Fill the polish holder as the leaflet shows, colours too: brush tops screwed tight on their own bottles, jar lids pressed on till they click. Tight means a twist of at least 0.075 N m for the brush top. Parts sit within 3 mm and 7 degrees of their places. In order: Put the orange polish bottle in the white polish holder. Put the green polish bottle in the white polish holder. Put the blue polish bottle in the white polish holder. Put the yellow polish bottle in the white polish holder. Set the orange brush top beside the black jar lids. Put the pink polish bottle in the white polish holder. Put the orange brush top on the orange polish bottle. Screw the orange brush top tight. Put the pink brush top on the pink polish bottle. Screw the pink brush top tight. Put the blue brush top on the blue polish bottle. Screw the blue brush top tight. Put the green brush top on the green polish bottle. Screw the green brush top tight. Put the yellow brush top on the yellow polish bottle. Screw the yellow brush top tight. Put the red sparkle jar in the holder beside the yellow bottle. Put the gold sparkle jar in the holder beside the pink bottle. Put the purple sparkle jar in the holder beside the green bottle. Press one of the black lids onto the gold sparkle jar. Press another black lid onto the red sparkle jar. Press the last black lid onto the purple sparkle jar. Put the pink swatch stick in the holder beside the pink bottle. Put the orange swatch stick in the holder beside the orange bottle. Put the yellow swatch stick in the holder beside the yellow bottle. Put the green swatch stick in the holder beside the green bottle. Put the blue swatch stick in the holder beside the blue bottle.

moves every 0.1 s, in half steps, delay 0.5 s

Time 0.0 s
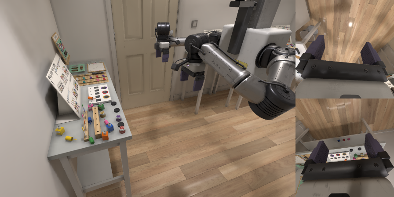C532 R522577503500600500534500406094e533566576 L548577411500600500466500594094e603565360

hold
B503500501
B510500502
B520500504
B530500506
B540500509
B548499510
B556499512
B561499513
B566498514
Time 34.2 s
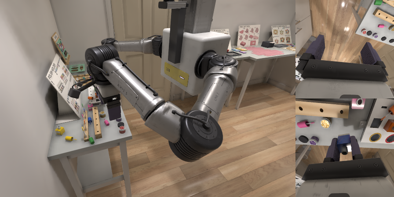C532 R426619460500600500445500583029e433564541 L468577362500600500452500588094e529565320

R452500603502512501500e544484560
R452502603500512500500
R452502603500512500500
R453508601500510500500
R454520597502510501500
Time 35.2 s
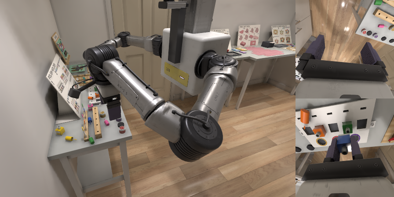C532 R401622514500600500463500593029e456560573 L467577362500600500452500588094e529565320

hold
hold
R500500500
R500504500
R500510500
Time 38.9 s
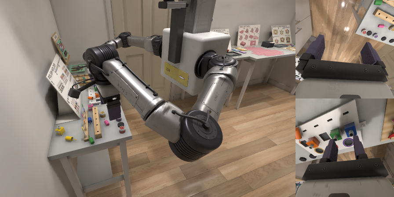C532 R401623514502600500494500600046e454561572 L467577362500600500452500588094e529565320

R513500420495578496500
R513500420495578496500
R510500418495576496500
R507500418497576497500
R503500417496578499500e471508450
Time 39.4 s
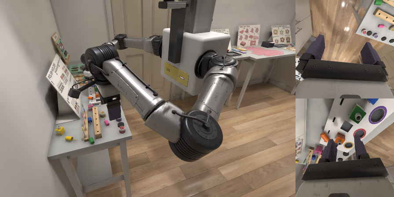C532 R407622492506600495565500576046e446563563 L467577362500600500452500588094e529565320

R502498416493576499500e472506449
R499500416494576501500e472506443
R496500417494576501500
R494500415494576501500
R493498414493578502500
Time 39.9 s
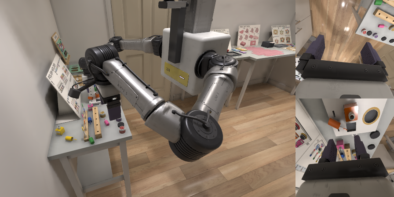C532 R409623472503599489597500524046e439566551 L467577362500600500452500588094e529565320

R490498414495578503500
R487500415496576505500
R486500413496576505500e482506408
R484500412496576505500
R483498414496576505500
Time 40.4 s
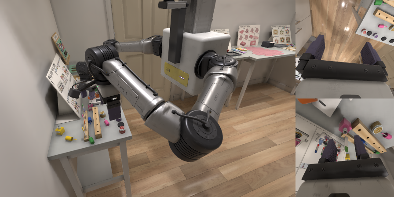C532 R408622448491599485586500450046e431569534 L467577362500600500452500588094e529565320

R480500414498576506500
R474500412498576506500
R466500412499572504500e512498378
R452498422499558504500
R441498436499538504500
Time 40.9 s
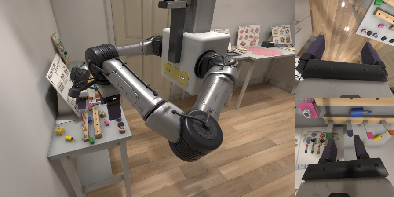C532 R404622427480598492541500409046e427572509 L467577362500600500452500588094e529565320

R442510460500520503500
R451522478
R469530490
R484530497
R494520501
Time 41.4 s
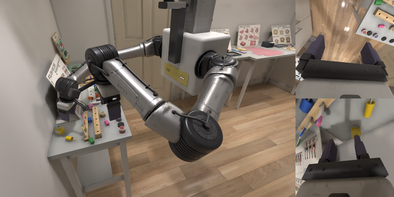C532 R394622406475597505481500402046e430572479 L467577362500600500452500588094e529565320

hold
hold
hold
R502510501
R503522500
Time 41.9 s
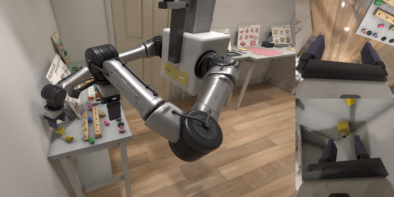C532 R386629401475597506476500403046e434574471 L468577362500600500452500588094e529565320

R503538500
R503546500
R500542500
R500528500
R500514500
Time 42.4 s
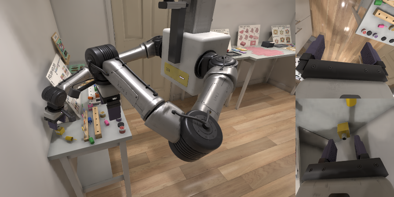C532 R386631401475597506476500403046e434576471 L467577362500600500452500588094e529565320

R500504500
hold
R500500500500500500478
hold
hold
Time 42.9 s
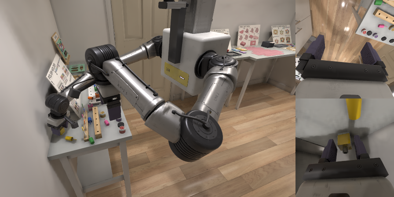C532 R386639401475597506476500403046e436580469 L467577362500600500452500588094e529565320

hold
hold
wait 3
R500500500500500500494
hold
hold
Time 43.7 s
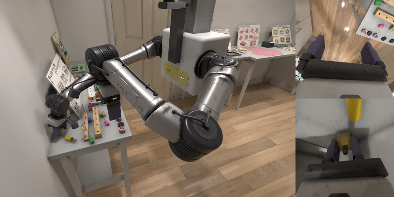C532 R386639401475597506476500403029e436580469 L467577362500600500452500588094e529565320

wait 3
R500486500
R500470500e492478506
R500442500
R502422501
R506410502
R513414506
R524438509
R531466515
R541488526501488498500e485494547
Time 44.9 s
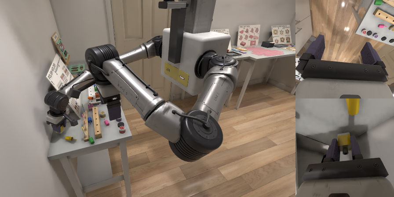C532 R386631401474597506476500403029e433574472 L467577362500600500452500588094e529565320

R542498540501472498500e481494567
R534502553500452500500
R525502561500436500500
R516500565501428498500
R509500564501426498500
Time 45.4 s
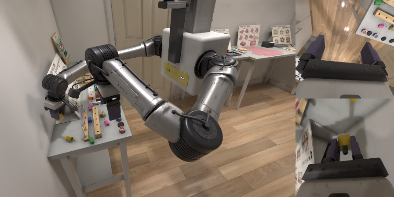C532 R392615404474597506477500403029e430568480 L467577362500600500452500588094e529565320

R503502562500426497500
R503502562498426499500e503494585
R503500562500426500500e507490583
R503500562500426500500e509490574
R505502561500426500500
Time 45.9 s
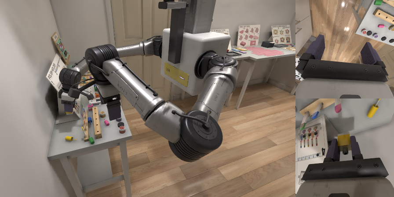C532 R399615418475596493527500404029e426568504 L468577362500600500452500588094e529565320

R506500562500426500500
R506498562500426500500
R505500563500426500500
R504500565500426500500
R506500565500426500500
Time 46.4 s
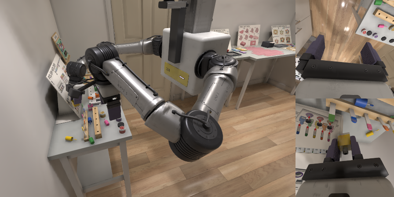C532 R401615434485597479581500442029e429567525 L467577362500600500452500588094e529565320

R505500563500426500500
R504500565502424501500
R505500566502426501500e513488531
R505500566500426500500
R504500568500426500500
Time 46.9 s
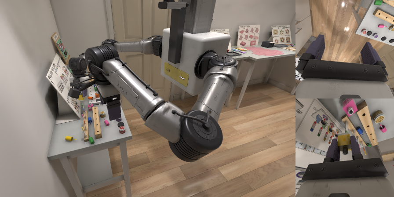C532 R402615451501596474600500505029e433567540 L467577362500600500452500588094e529565320

R502500567500426500500
R504500565500426500500
R504502568501426498500
R504506568501426498500
R502512567500426500500
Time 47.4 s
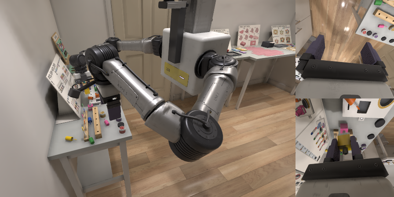C532 R404615470518597481570500572029e437565549 L467577362500600500452500588094e529565320

R502524567500426500500e512496520
R501540565502430501500
R501558550500444500500
R501568534500462500500
R499558517500480500500
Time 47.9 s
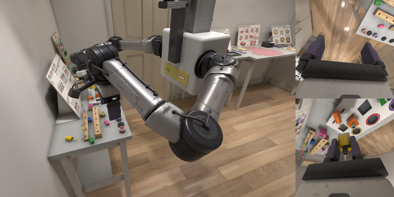C532 R405616486526596495517500599029e441565555 L467577362500600500452500588094e529565320

R499538507499492502500
R500518500
R500506500
hold
hold
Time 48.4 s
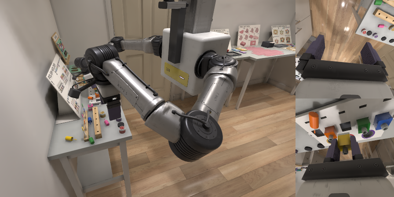C532 R405630499525596509467500594029e443568558 L468577362500600500452500588094e529565320

R500486500500502500500
R500472500500508500500
R500468500500526500500
R502472501501546498500
R502484501501562498500
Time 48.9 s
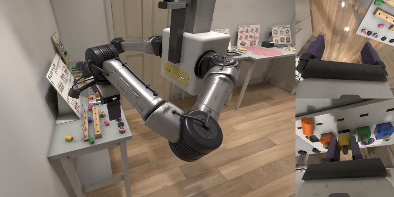C532 R405633500524597508466501594029e443569558 L467577362500600500452500588094e529565320

R503494500500572500500
R503500503500576500500e518488525
R502500501500576500500
R500498503500576500500
R502500501500576500500
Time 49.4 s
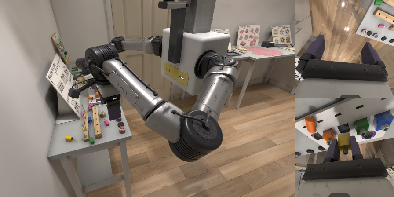C532 R406626500526596503489500599029e445567561 L467577362500600500452500588094e529565320

R500500503500576500500
R500502503500574500500
R499510502500568500500
R499520502500558500500
R499528502500538500500
